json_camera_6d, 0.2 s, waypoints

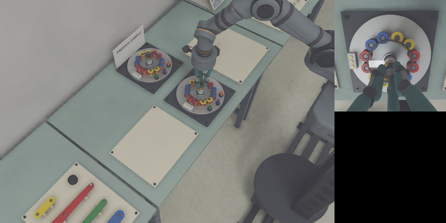R 151 -127 1373, 3 55 84, -8 -83 55, 19. Base. Camera 2035, -2 -55 -84
{"arm": {"position": [0.151, -0.127, 1.373], "rotation": [-0.996, 0.084, -0.019, -0.081, -0.832, 0.549], "gripper": 0.019}, "base": [0.000, 0.000, 0.000]}

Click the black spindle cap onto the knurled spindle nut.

{"arm": {"position": [0.152, -0.123, 1.378], "rotation": [-0.996, 0.085, -0.021, -0.083, -0.837, 0.541], "gripper": 0.009}, "base": [0.000, 0.000, 0.000]}
